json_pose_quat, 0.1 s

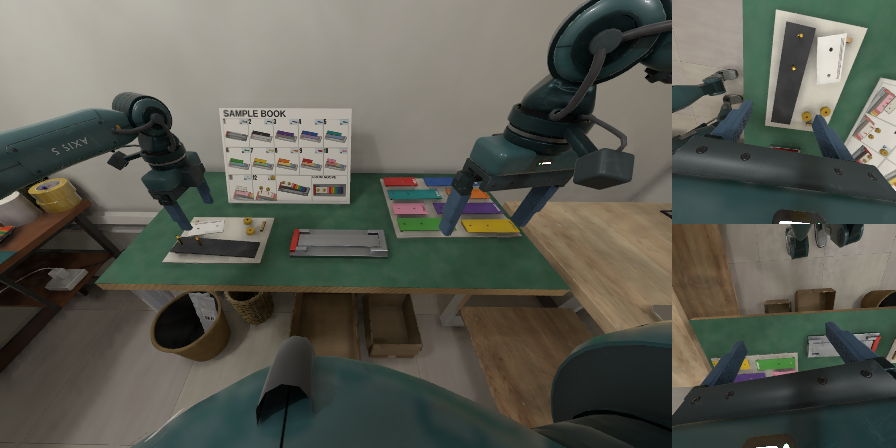R 318 -268 1139, 0 0 -100, 0 100 0, 110. L 552 241 1032, 0 0 -100, 97 -24 0, 84. Base. Camera 111 -13 1363, 72 -11 -68, -16 -99 0
{"right": {"position": [0.318, -0.268, 1.139], "rotation": [0.000, 0.000, 1.000, 0.001], "gripper": 0.110}, "left": {"position": [0.552, 0.241, 1.032], "rotation": [0.002, 0.788, 0.616, 0.001], "gripper": 0.084}, "base": [0.000, 0.000, 0.000]}

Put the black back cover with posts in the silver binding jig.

{"left": {"position": [0.553, 0.242, 1.027], "rotation": [-0.001, 0.788, 0.616, 0.004], "gripper": 0.074}}
